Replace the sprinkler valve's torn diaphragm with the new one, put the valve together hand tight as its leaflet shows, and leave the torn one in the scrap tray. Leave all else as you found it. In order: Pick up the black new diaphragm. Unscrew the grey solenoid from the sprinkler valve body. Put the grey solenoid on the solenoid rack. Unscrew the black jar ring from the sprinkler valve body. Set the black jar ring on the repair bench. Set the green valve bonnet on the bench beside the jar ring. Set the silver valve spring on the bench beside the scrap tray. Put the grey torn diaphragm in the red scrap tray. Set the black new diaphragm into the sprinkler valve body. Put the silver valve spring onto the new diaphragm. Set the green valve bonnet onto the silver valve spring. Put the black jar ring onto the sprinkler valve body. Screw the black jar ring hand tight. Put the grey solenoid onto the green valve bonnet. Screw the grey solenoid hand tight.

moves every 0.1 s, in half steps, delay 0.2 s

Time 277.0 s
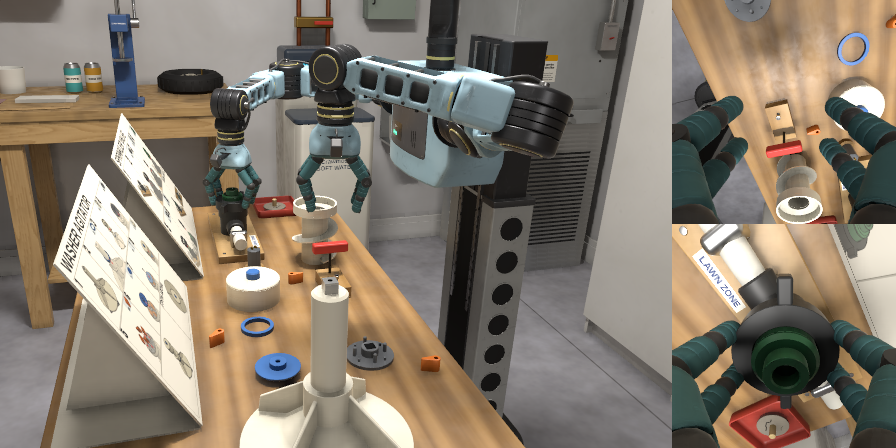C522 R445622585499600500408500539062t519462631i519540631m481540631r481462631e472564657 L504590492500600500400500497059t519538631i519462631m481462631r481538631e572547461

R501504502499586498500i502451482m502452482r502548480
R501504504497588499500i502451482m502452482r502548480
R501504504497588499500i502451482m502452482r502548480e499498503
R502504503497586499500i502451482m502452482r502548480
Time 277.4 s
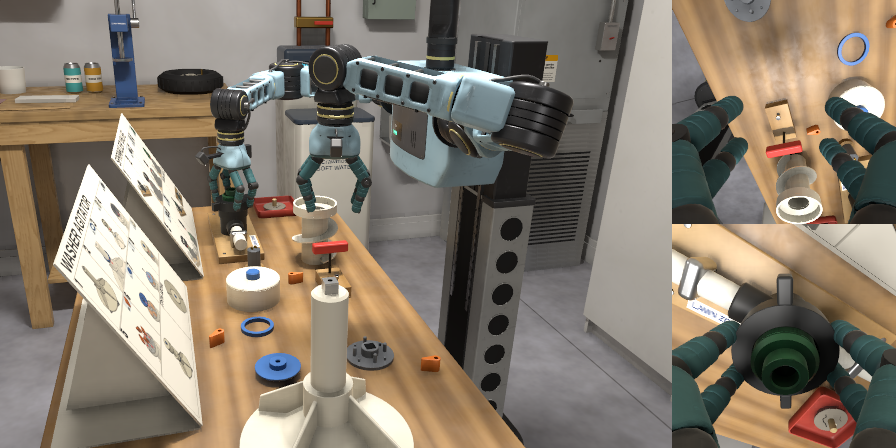C522 R445622585500600500433500574062t519462631i519540631m481540631r481462631e472564657 L504590492500600500400500497059t519538631i519462631m481462631r481538631e572547461

R502504503499586498500i502451482m502452482r502548480
R501504504499586498500i502451482m502452482r502548480
R502504506499586498500i502451482m502452482r502548480
R502504506497586499500i502451482m502452482r502548480
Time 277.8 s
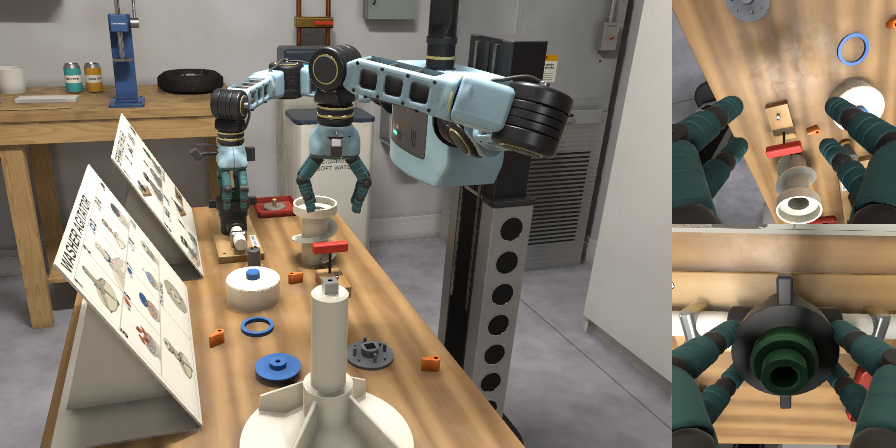C522 R445622585500600500483500599062t519462631i519540631m481540631r481462631e472564657 L504590492500600500400500497059t519538631i519462631m481462631r481538631e572547461

R502504506497588499500i502451482m502452482r502548480
R502504506497588499500i502451482m502452482r502548480
R502504506498588501500i502451482m502452482r502548480
R502504506498586501500i502451482m502452482r502548480
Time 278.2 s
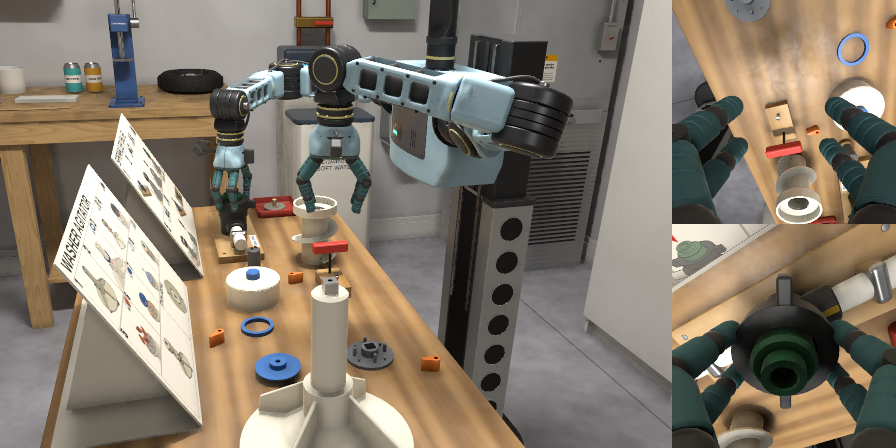C522 R445622585500600500533500594062t519462631i519540631m481539631r481462631e472564657 L504590492500600500400500497059t519538631i519462631m481462631r481538631e572547461

R502504506498586501500i502451482m502452482r502548480
R502504506497586499500i502451482m502452482r502548480e498498501
R502504506497586499500i502451482m502452482r502548480
R503504505498586501500i502451482m502452482r502548480
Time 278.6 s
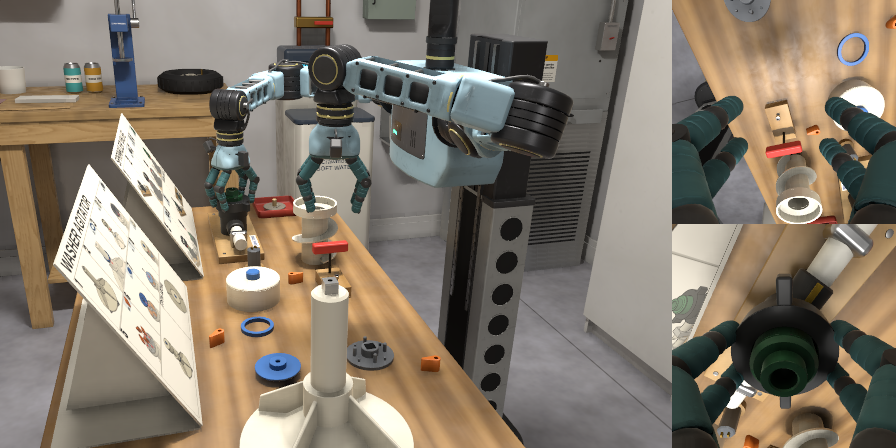C522 R445622585500600500574500567062t519462631i519540631m481539631r481462631e472564657 L504590492500600500400500497059t519538631i519462631m481462631r481538631e572547461

R503504505498586501500i502451482m502452482r502548480
R503504505498588501500i502451482m502452482r502548480
R503504505498588501500i502451482m502452482r502548480
R503504505500588500500i502451482m502452482r502548480
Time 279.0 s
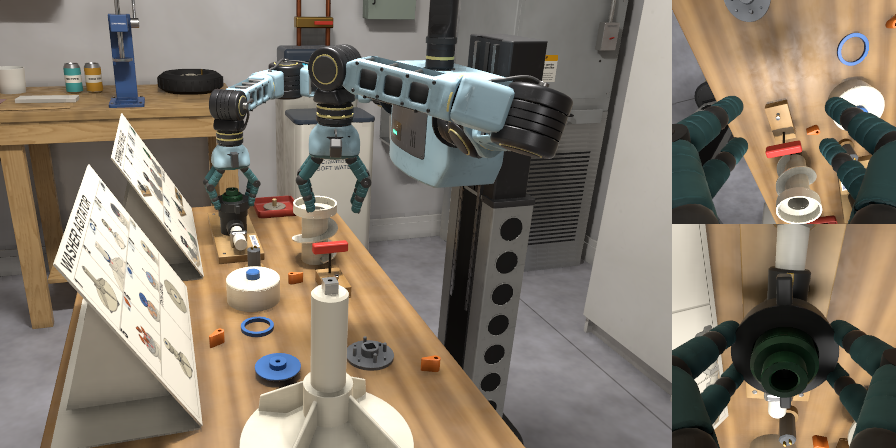C522 R445622585500600499597500523062t519462631i519540631m481539631r481462631e472564657 L503590492500600500400500497059t519538631i519462631m481462631r481538631e572547461

R504504507500586500500i502451482m502452482r502548480
R504504507500586500500i503451482m503452482r502548480
R503504505498586501500i503451482m503452482r502548480
R505504504500586500500i503451482m503452482r502548480
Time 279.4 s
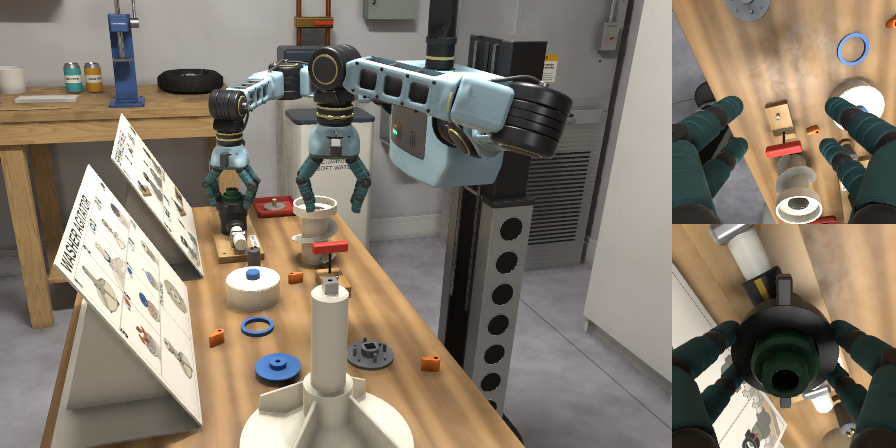C522 R445622585500600499598500479062t519462631i519540631m481539631r481462631e472564657 L504590492500600500400500497059t519538631i519462631m481462631r481538631e572548461

R505504504500586500500i503451482m503452482r502548480e500496500
R505504504500586500500i503451482m503452482r503548480
R505504504500586500500i503451482m503452482r503548480
R505504504500586500500i503451482m503452482r503548480
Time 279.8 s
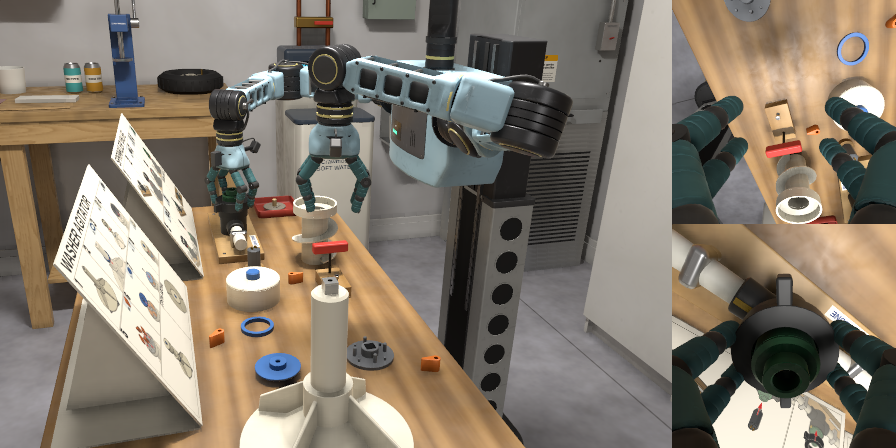C522 R445622585500600499576500435062t519462631i519540631m481539631r481462631e472564657 L503590492500600500400500497059t519538631i519462631m481462631r481538631e572547461

R505504504500586500500i503451482m503452482r503548480
R505504504500586500500i503451482m503452482r503548480
R506504501499580498500i503451482m503452482r503548480
R506504501499568498500i503451482m503452482r503548480
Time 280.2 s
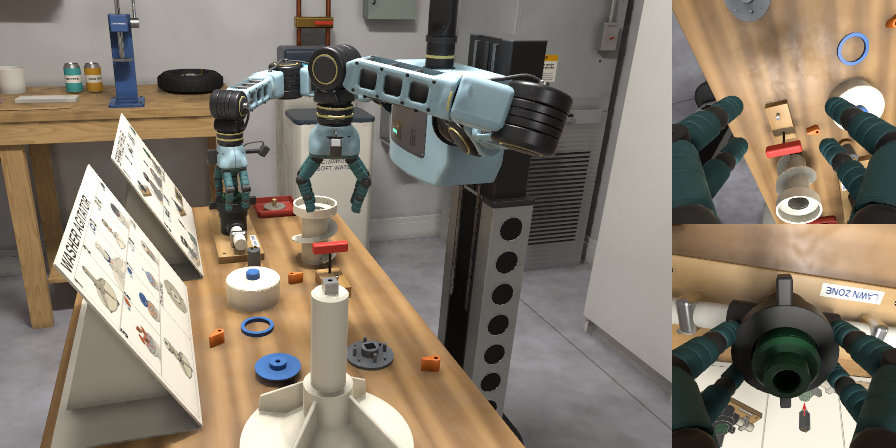C522 R445622585499600499529500404062t519462631i519540631m481539631r481462631e472564657 L504590492500600500400500497059t519538631i519462631m481462631r481538631e572547461

R506502501500548500500i503451482m503452482r503548480
R506502501500528500500i503451482m503452482r503548480
Ri503451482m503452482r503548480
Ri503451482m503452482r503548480
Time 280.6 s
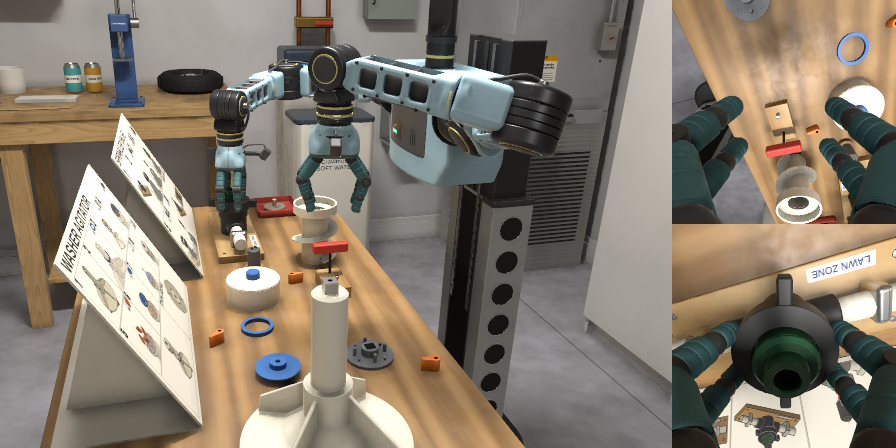C522 R445623585499600499497499400062t519462631i519540631m481539631r481462631e472564657 L503590493500600500400500497059t519538631i519462631m481462631r481538631e572547461

Ri503451482m503452482r503548480
Ri503451482m503452482r503548480
Ri503451482m503452482r503548480
Ri503451482m503452482r503548480
Ri503451482m503452482r503548480
Ri503451482m503452482r503548480
R503498501i503451482m503452482r503548480
Ri503451482m503452482r503548480
Ri503451481m503452481r503548479
Ri503451481m503452481r503548479
Ri503451482m503452482r503548480
Ri503451482m503452482r503548480
Ri503451481m503452481r503548479
Ri503451481m503452481r503548479
Ri503451481m503452481r503548479
Rt499516498i502473495m502474495r502527494
Rt500501500i500500501m500500501r500500501
Rt500498500i500502500m500502500r500498500
Rt500496500i500504500m500504500r500496500
R501500502t500490500i500510499m500509499r500490499
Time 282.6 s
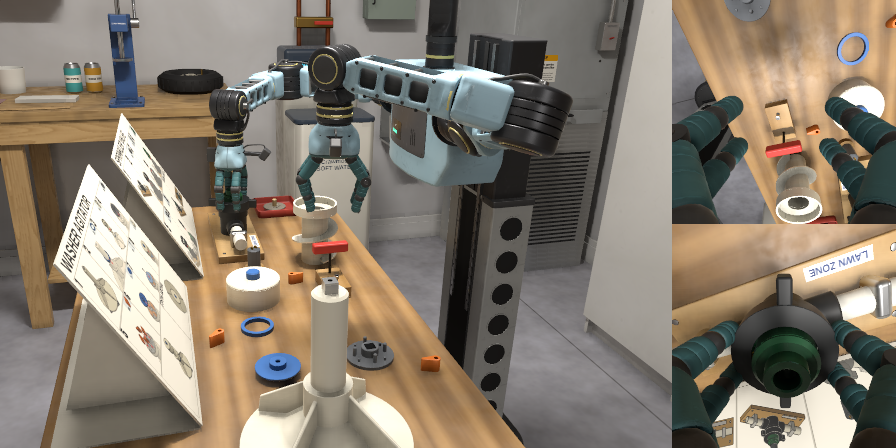C522 R445622585499600499496499400066t519460631i519542631m481542632r481460631e472564657 L504590492500600500400500497059t519538631i519462631m481462631r481538631e572547461

Rt500476499i500523499m500523499r500476499
Rt500477500i500522500m500523500r500475499
Ri500515500m500516500r500483500
Rt499496501
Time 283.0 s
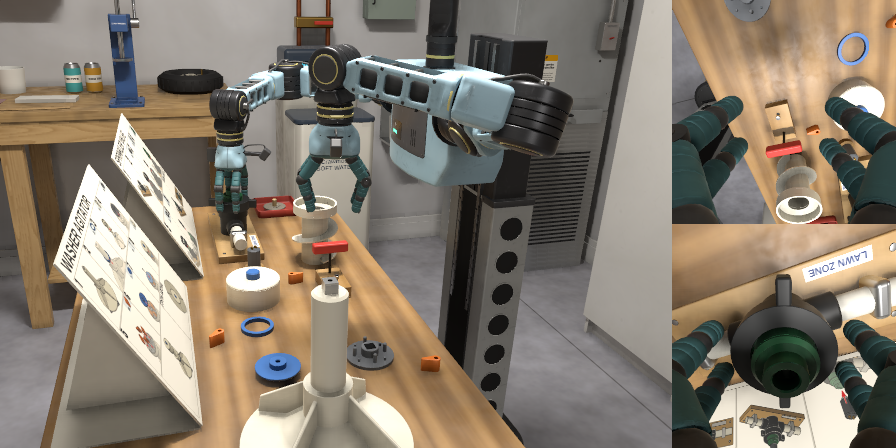C522 R445622585499600499496499400106t519438631i519561631m481560632r481440631e472564657 L504590492500600500400500497059t519538631i519462631m481462631r481538631e572547461

Rt499500500i500501500r500499500
R504500502500490500500
R504502502500472500500
R504504502500446500500
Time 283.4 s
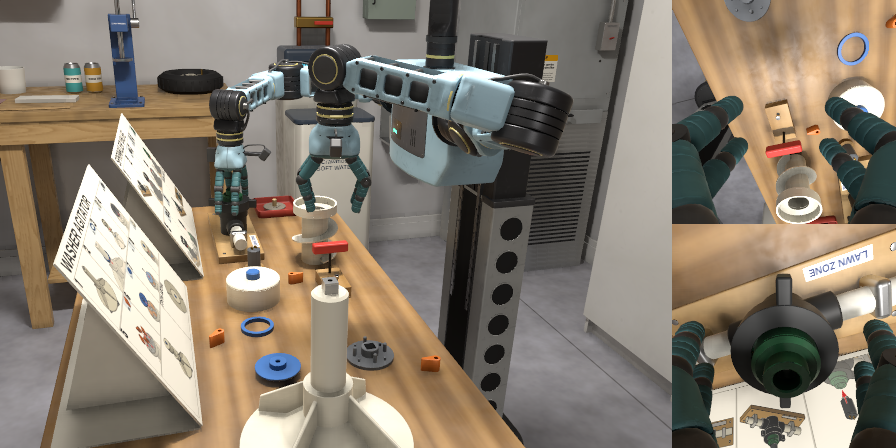C522 R445622585499600499496499400112t518434631i519566631m481567631r481433631e472564657 L504590492500600500400500497059t519538631i519462631m481462631r481538631e572547461

R504502502501420502500
R501500502501402502500
R501500502501392502500
R501500502500388500500
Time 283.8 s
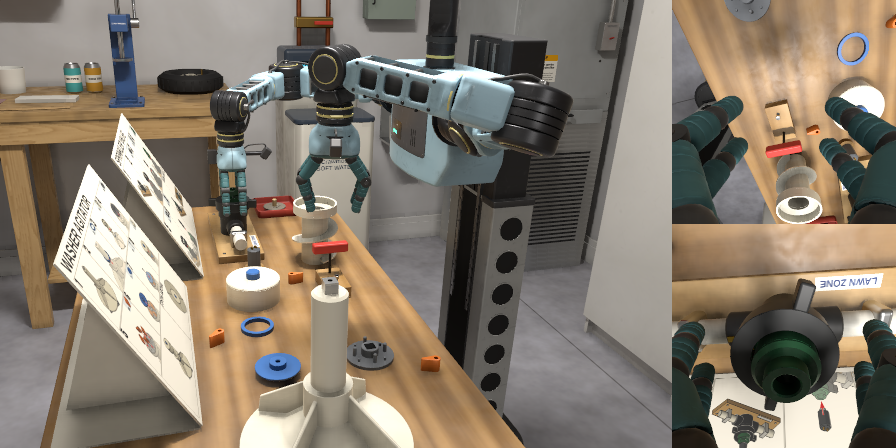C522 R446623585499600499536500407112t518434631i519566631m481567631r481434631e472565657 L504590492500600500400500497059t519538631i519462631m481462631r481538631e572547461

R501500502500388500500
R501500502500388500500
R501500502501388502500
R503500501501388502500
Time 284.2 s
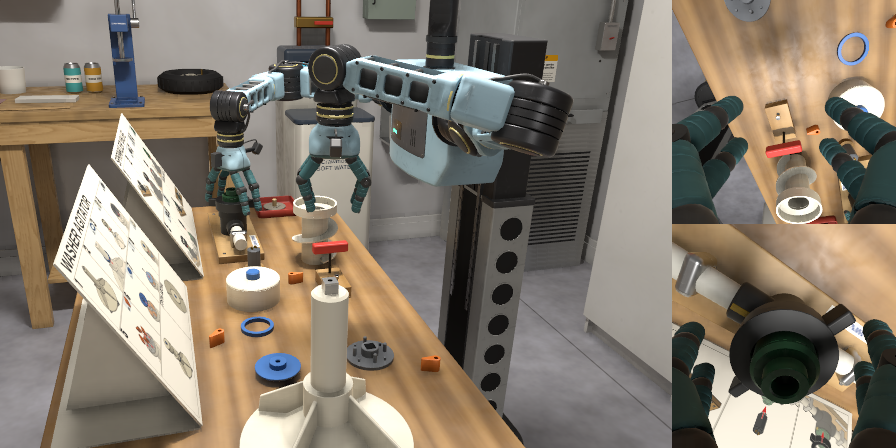C522 R445623585500600499586500448112t518434631i519566631m481567631r481434631e472565657 L504590492500600500400500497059t519538631i519462631m481462631r481538631e572547461

R503498501501388502500
R501498502500388500500
R502498503500388500500e500494500
R502498503500388500500
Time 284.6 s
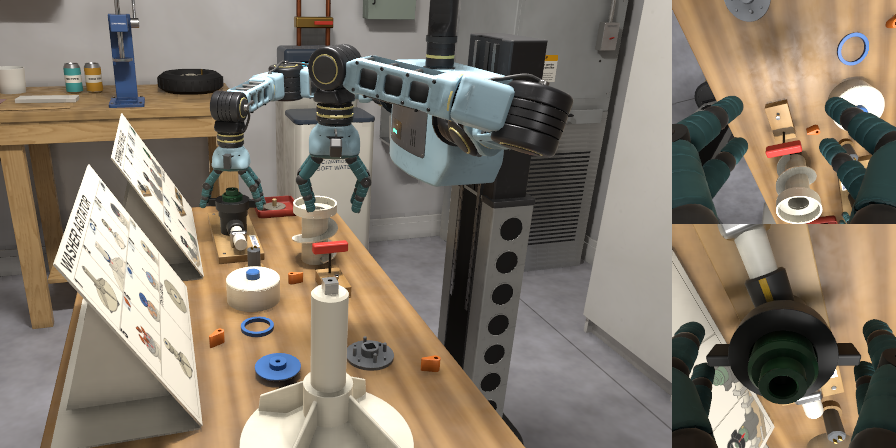C522 R445623585500600499599500512112t518434631i519566631m481567631r481434631e472565657 L504590492500600500400500497059t519538631i519462631m481462631r481538631e572547461

R501498502499388503500
R501500502499388503500
R501500502499388503500
R501500502500388500500
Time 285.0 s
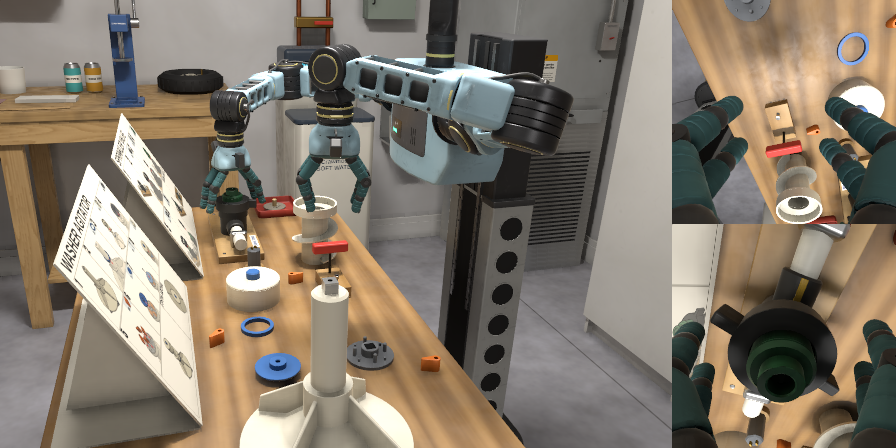C522 R445623585499600499571501571112t518434631i519566631m481567631r481434631e472564657 L504590492500600500400500497059t519538631i519462631m481462631r481538631e572547461

R501500502500388500500
R501500502501388502500
R503500501501386502500
R503498501501386502500
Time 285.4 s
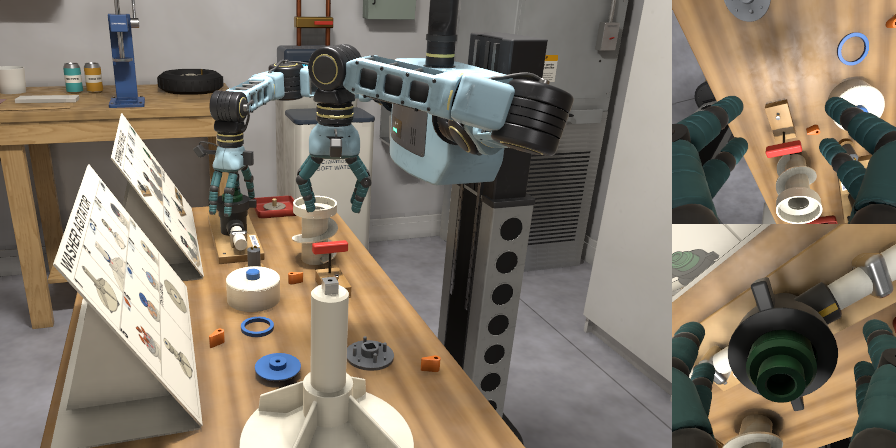C522 R445623585500600499512501599112t518434631i519566631m481567631r481434631e472565657 L504590492500600500400500497059t519538631i519462631m481462631r481538631e572547461

R501498502500388500500
R501498502500388500500
R502500503500388500500
R502498503500388500500
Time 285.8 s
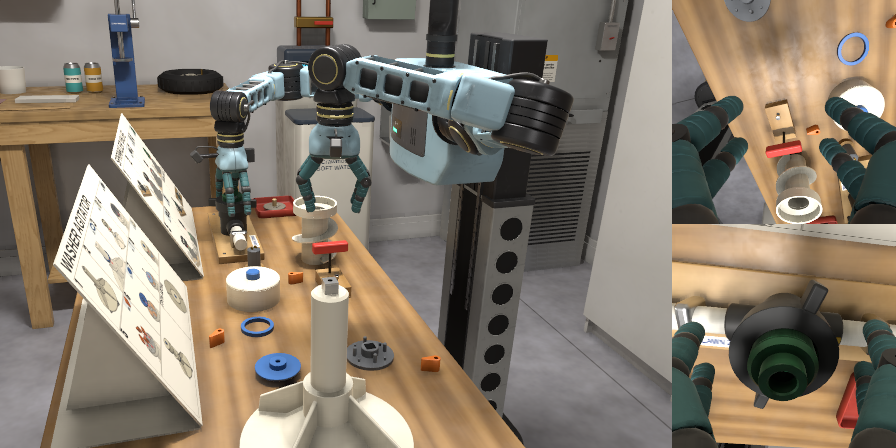C522 R445623585500600500448500586112t518434631i519566631m481567631r481434631e472565657 L504590492500600500400500497059t519538631i519462631m481462631r481538631e572547461

R502498503500388500500
R501498502499388503500e499494498
R501500502499388503500
R501500502501388502500
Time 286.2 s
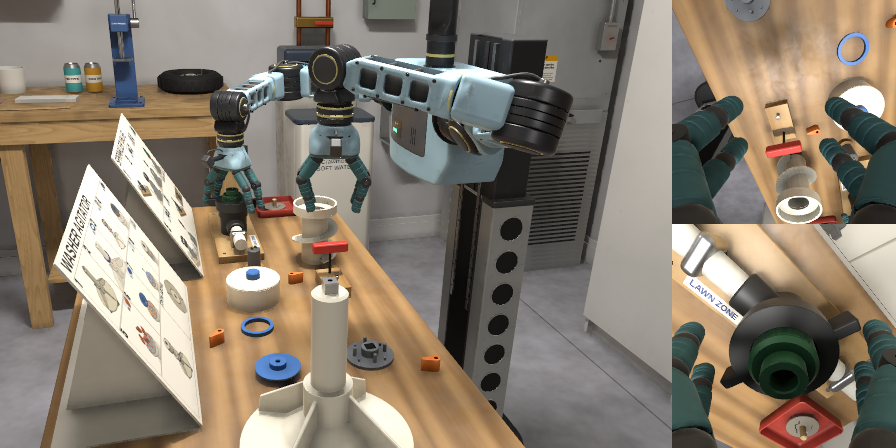C522 R445623585500600500407500535112t518434631i519566631m481567631r481434631e472565657 L504590492500600500400500497059t519538631i519462631m481462631r481538631e572547461

R501498502500388500500
R501498502500388500500
R501500502500388500500
R501500502501398502500
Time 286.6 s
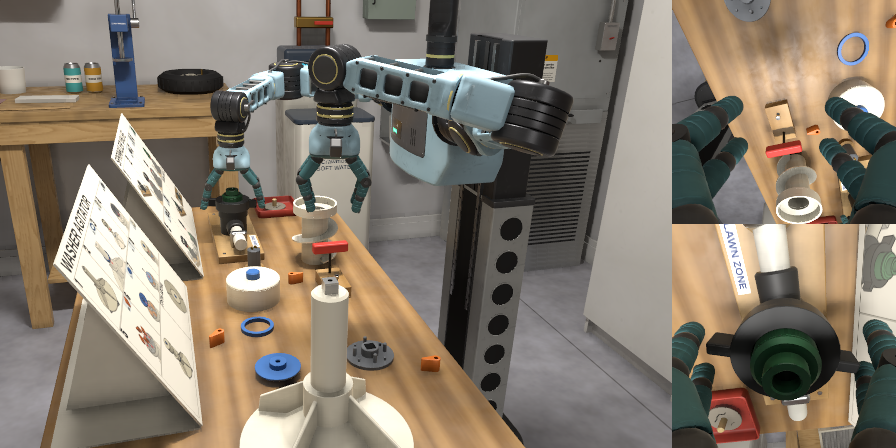C522 R445623585499600499402499478112t518434631i519566631m481567631r481434631e472564657 L504590492500600500400500497059t519538631i519462631m481462631r481538631e572547461

R501500502501416502500
R501500502500442500500
R501500502500468500500
hold
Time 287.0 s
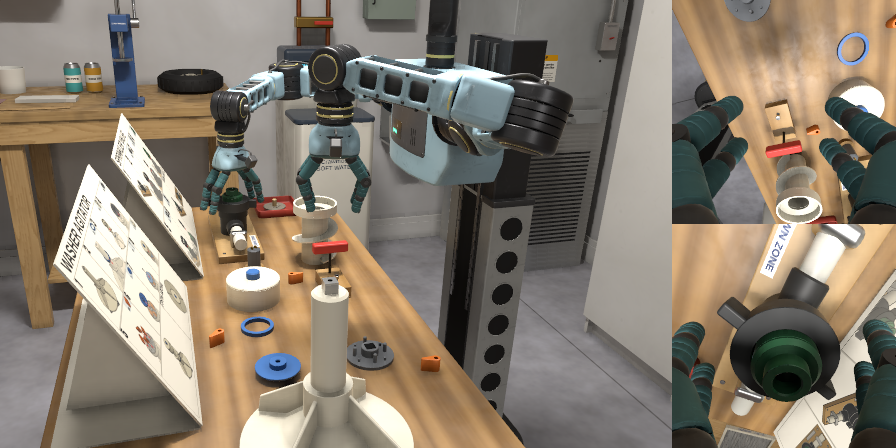C522 R445623585499600499430499429112t518434631i519566631m481567631r481434631e472564657 L504590492500600500400500497059t519538631i519462631m481462631r481538631e572547461

hold
hold
Rt500506500i500495500m500494500r500505500
hold
Rt500506500r500505500
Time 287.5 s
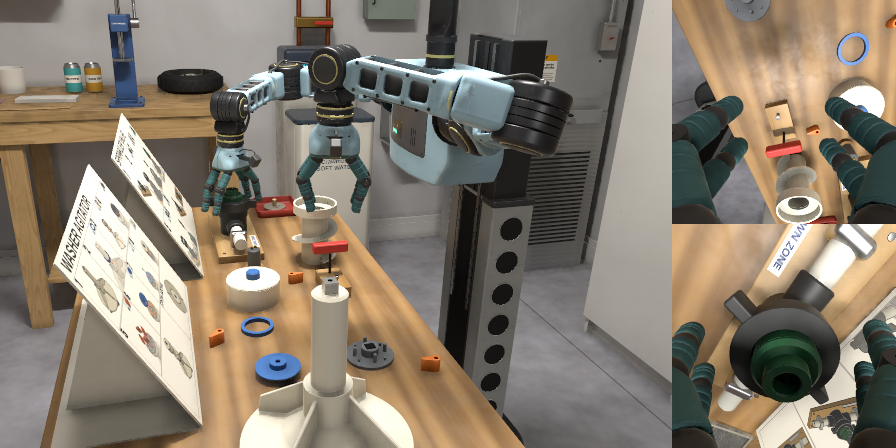C522 R445623585499600499437499423112t518436631i519565631m481565632r481435631e472565657 L504590492500600500400500497059t519538631i519462631m481462631r481538631e572547461

Rt500506500i500496499m500497499r500505500
Rt500506500i500496499m500496499r500505500
Rt500505500i500496500m500496500r500505500
Rt500505500i500495500m500495500r500505500
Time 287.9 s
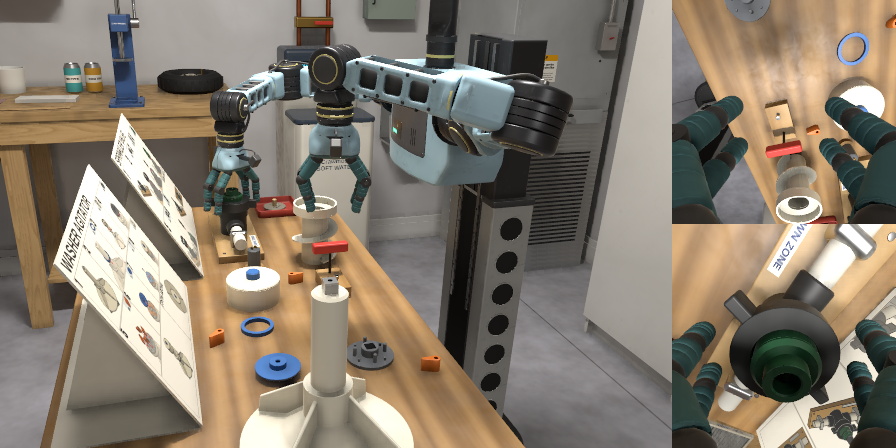C522 R445623585499600499437499423098t518444631i519559631m481559631r481442631e472565657 L504590492500600500400500497059t519538631i519462631m481462631r481538631e572547461

Rt500505500i500494500m500495500r500505500
Rt500506500m500495500r500505500
Rt500506500i500495500m500495500r500505500
Rt500506500i500495500m500495500r500505500
Rt500506500i500494500m500495500r500505500
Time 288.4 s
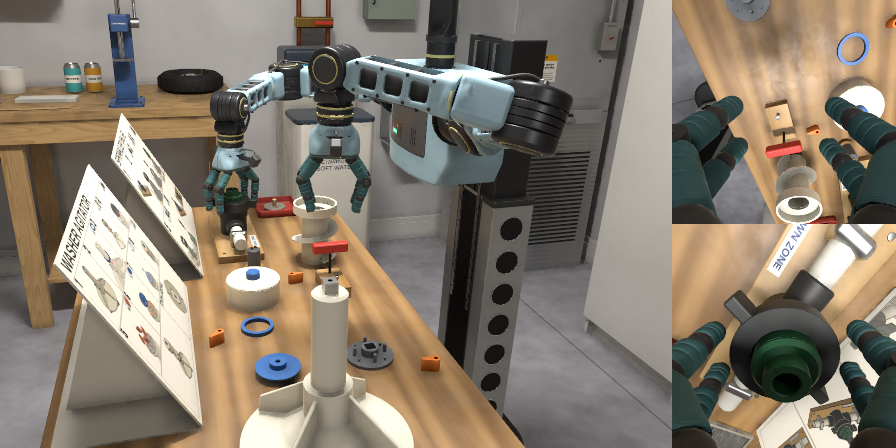C522 R445623585499600499437499423086t518451631i519553631m481554631r481447631e472565657 L504590492500600500400500497059t519538631i519462631m481462631r481538631e572547461

Rt500505500i500494500m500495500r500505500
Rt500505500i500494500m500495500r500505500
Rt500505500i500494500m500495500r500505500
Rt501500500i500494500m500495500r500505500
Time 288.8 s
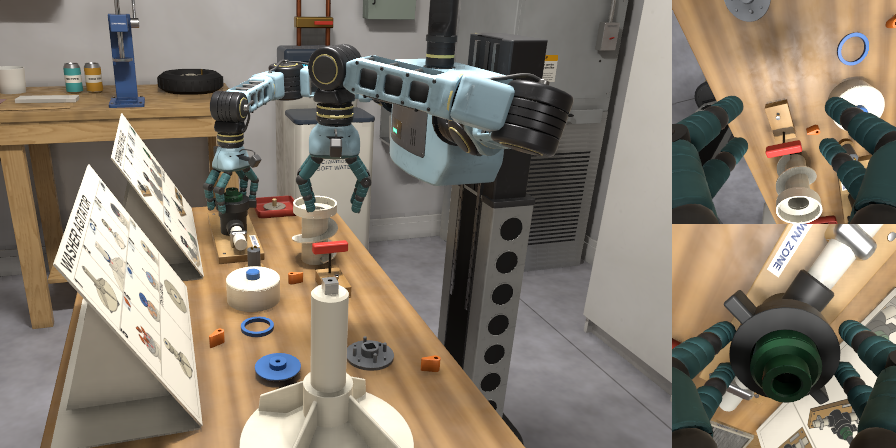C522 R445623585499600499436499423072t518458631i519546631m481547631r481454631e472565657 L504590492500600500400500497059t519538631i519462631m481462631r481538631e572547461

Rt500499500i500499500m500495500r500505500
Rm500495500r500505500
Rm500499500r500501500
Rt500513499i500480498m500482498r500519498
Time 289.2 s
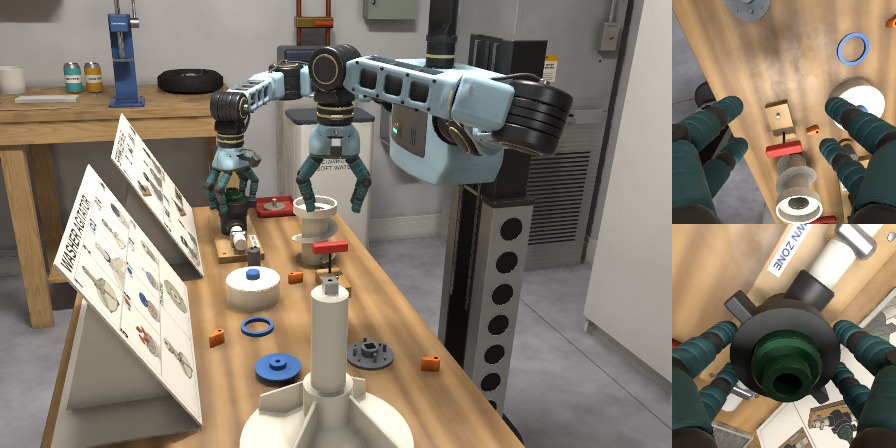C522 R445623585499600499436499423069t519458631i519543631m481543631r481458631e472565657 L504590492500600500400500497059t519538631i519462631m481462631r481538631e572547461

Rt500526495i500461491m500463492r500537491
Rt500535491i500449482m500449482r500550481
Rm500451482
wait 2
R503498501500514500500
R503498501500532500500
R503498501500556500500
R503498501499574498500
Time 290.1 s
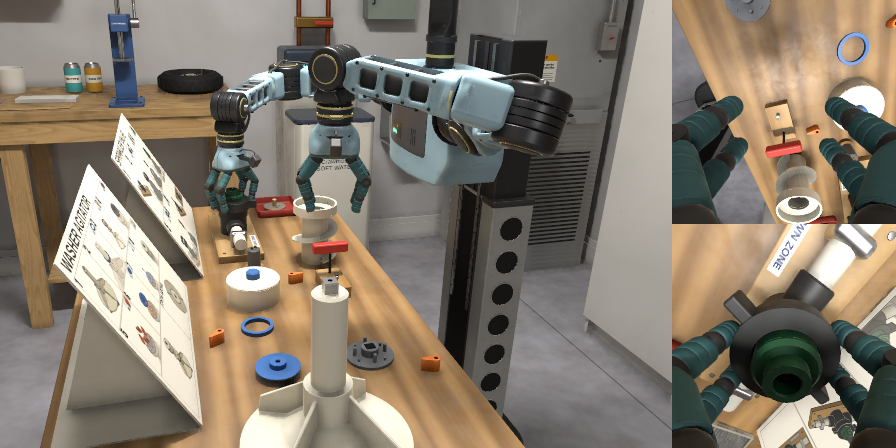C522 R445623585499600499433499425063t519462630i519541631m481540631r481461631e472565657 L504590492500600500400500497059t519538631i519462631m481462631r481538631e572547461

R503498501499586498500e499494498
R501498502499590498500
R501498502500590500500
R501498502500590500500
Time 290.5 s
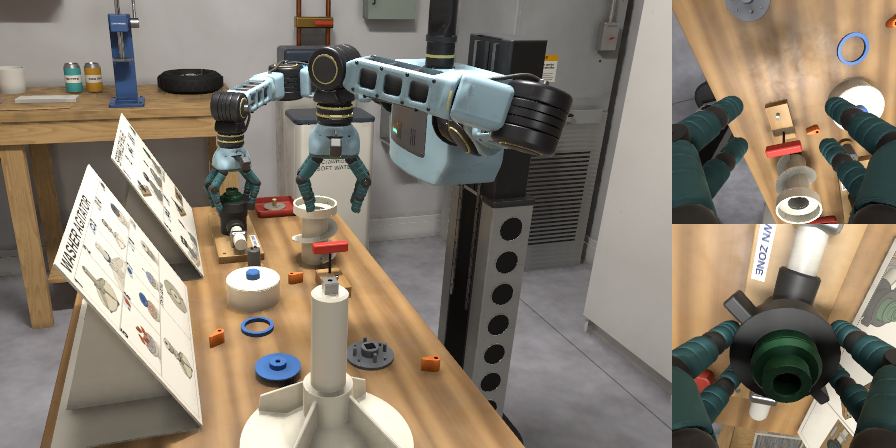C522 R445624585499600499409499460063t519462630i519541631m481540631r481461631e472564657 L504590493500600500400500497059t519538631i519462631m481462631r481538631e572547461

R501498502499592498500
R501498502499592498500
R501498502499592498500
R501498502499590498500
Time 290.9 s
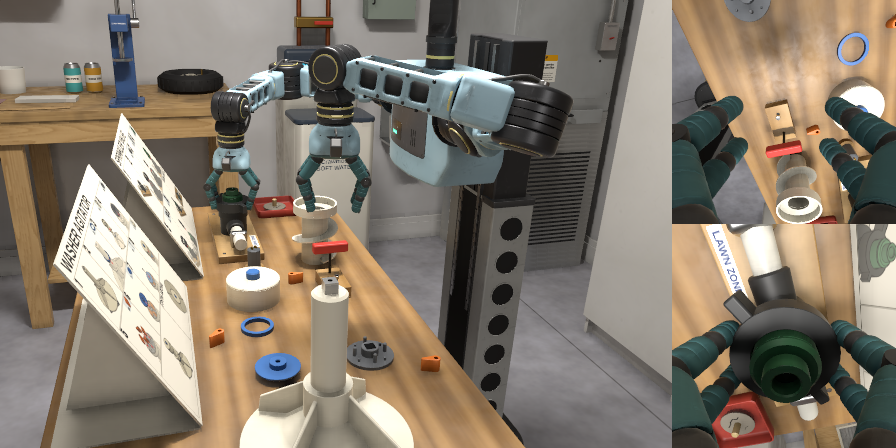C522 R445624585499600500400499505063t519462630i519541631m481540631r481461631e472564657 L504590492500600500400500497059t519538631i519462631m481462631r481538631e572547461

R501498502499590498500
R501498502497590499500
R502498503497592499500
R501498504497592499500
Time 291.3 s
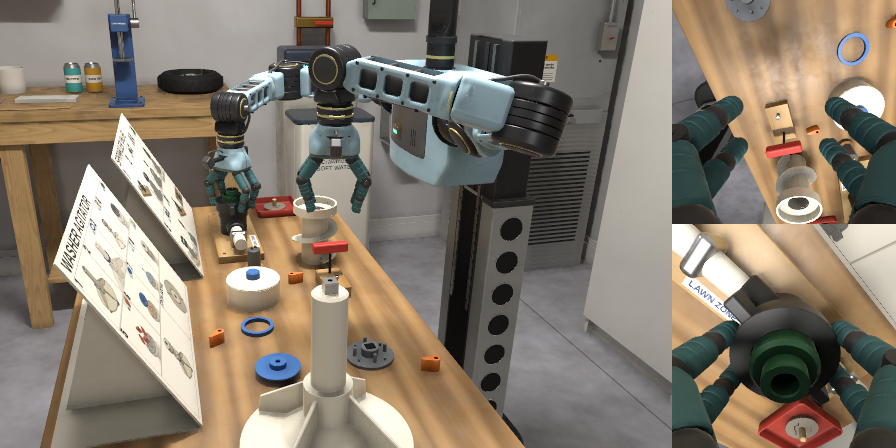C522 R445624585499600500421499561063t519462630i519541631m481540631r481461631e472565657 L504590492500600500400500497059t519538631i519462631m481462631r481538631e572547461

R501498504499592498500
R502498503499592498500
R502498503497590499500e500496500
R502498503497590499500
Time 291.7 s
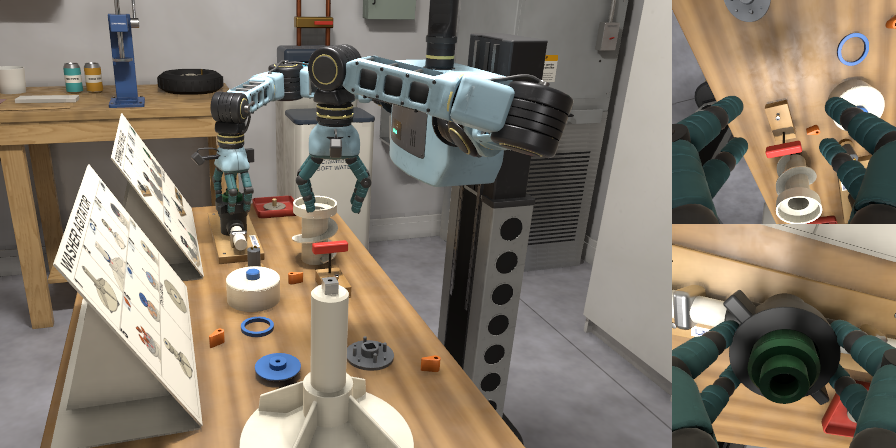C522 R445624585499600500463499593063t519461630i519541631m481540631r481461631e472565657 L504590492500600500400500497059t519538631i519462631m481462631r481538631e572547461

R502498503497590499500
R503498505497592499500
R503498505497592499500
R503500505497592499500
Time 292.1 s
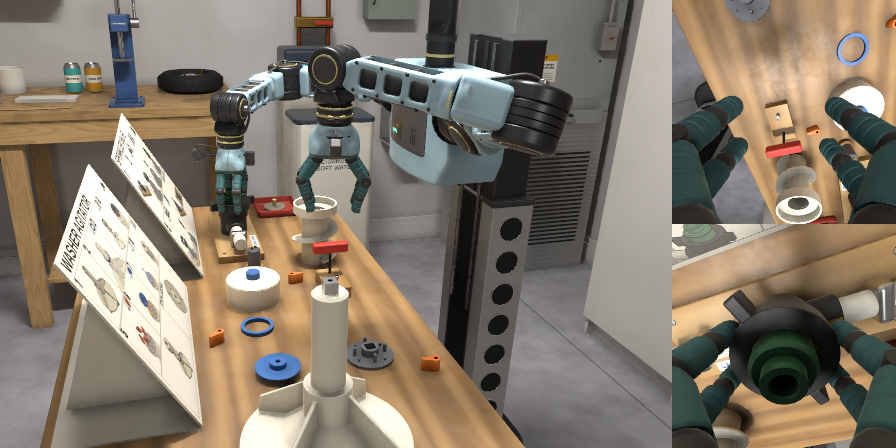C522 R445624585500600500516500599063t519461630i519541631m481540631r481461631e472564657 L504590492500600500400500497059t519538631i519462631m481462631r481538631e572547461

R503500505497590499500
R503498505498590501500
R503498505498590501500
R503498505498592501500
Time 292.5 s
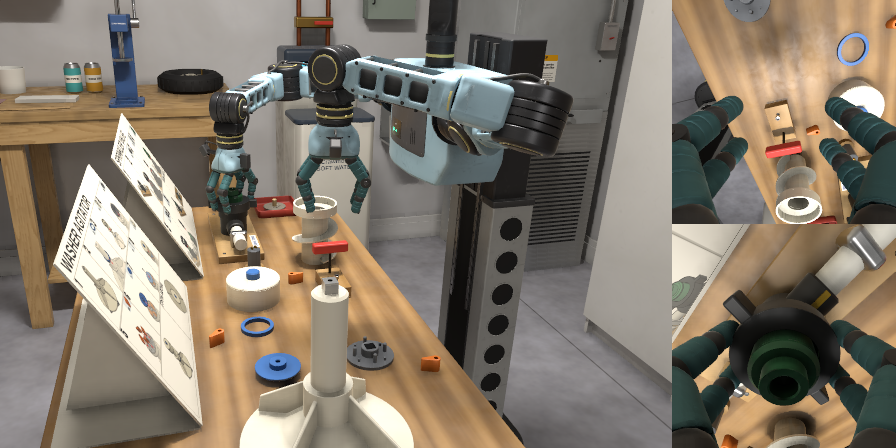C522 R445624585500600500559500581063t519461630i519540631m481540631r481461631e472565657 L503590492500600500400500497059t519538631i519462631m481462631r481538631e572547461

R503498505497592502500e501496504
R503498505498592501500
R503498505498590501500
R503500505498590501500
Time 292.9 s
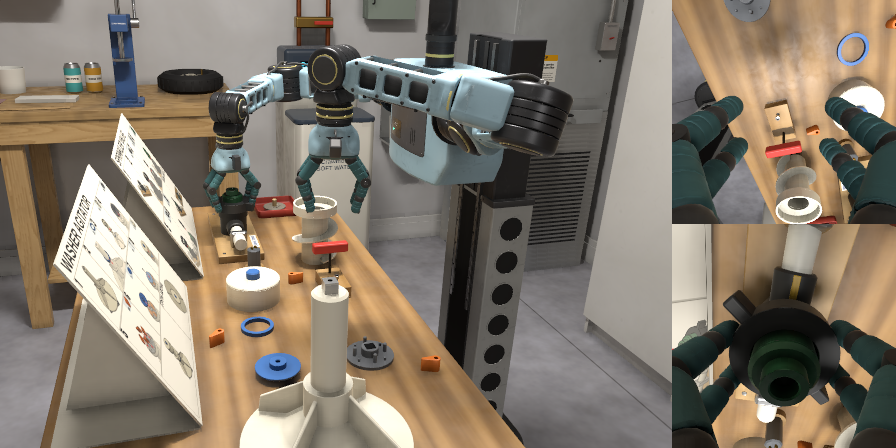C522 R445624585500600500592500539063t519461630i519540631m481540631r481461631e472565657 L503590492500600500400500497059t519538631i519462631m481462631r481538631e572547461

R505500504498590501500
R505500504498592501500
R505500504498592501500
R505500504500590500500
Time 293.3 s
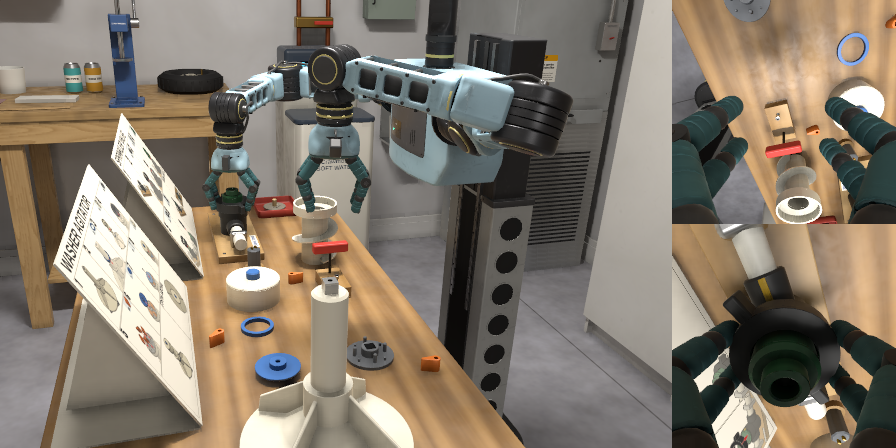C522 R445624585500600499598500480063t519461630i519540631m481540631r481461631e472565657 L503590492500600500400500497059t519538631i519462631m481462631r481538631e572547461

R505498504500590500500
R505498504500590500500
R504498502501590502500
R504500502500590500500e500496500
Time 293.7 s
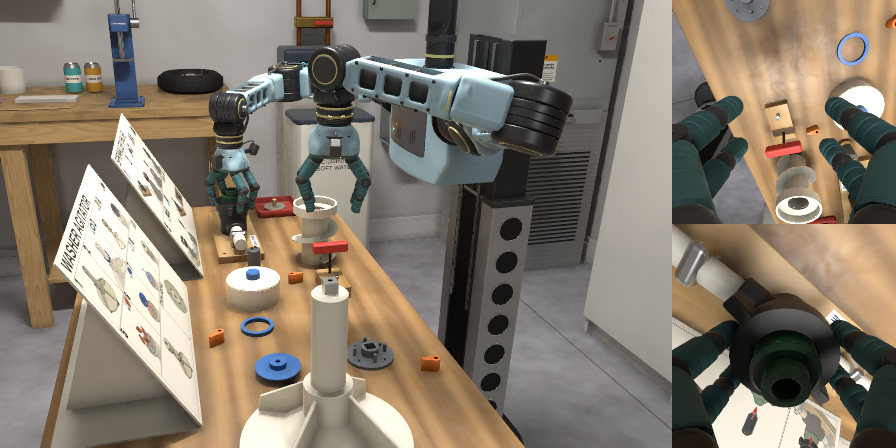C522 R445624585500600499574499433063t519462630i519540631m481540631r481461631e472566657 L503590492500600500400500497059t519538631i519462631m481462631r481538631e572547461

R504500502500592500500
R504498502500590500500
R504498502500576500500
R504498502500558500500
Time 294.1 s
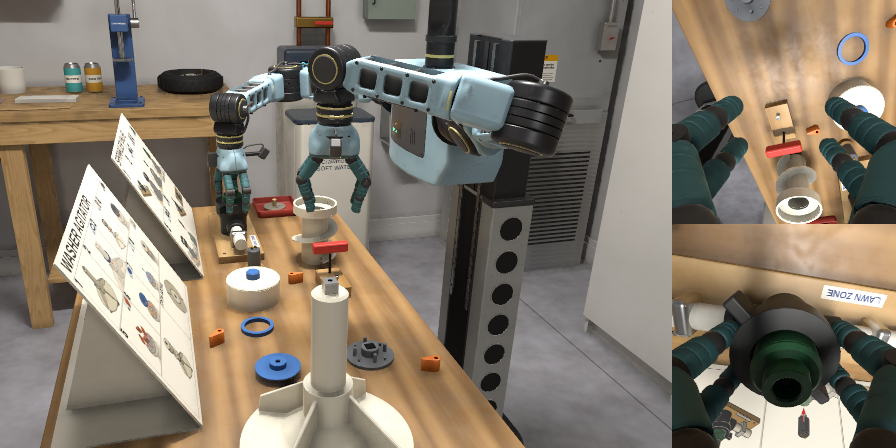C522 R445624585500600499536499407063t519462630i519541631m481540631r481461631e472565657 L504590492500600500400500497059t519538631i519462631m481462631r481538631e572547461

R504498502500536500500
hold
hold
hold
